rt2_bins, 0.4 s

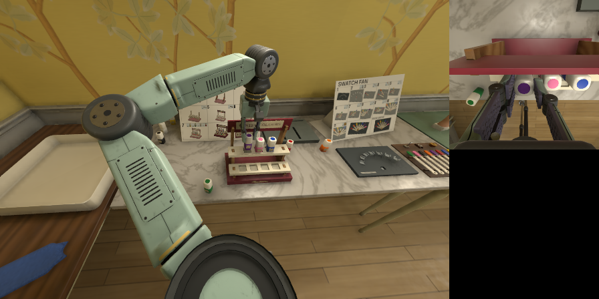R 676 -47 183, -2 0 -100, 14 -99 0, 28. Base. Camera 237 7 547, 70 6 -72, 9 -100 0

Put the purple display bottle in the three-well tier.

0 127 127 126 128 128 128 254 128 128 128
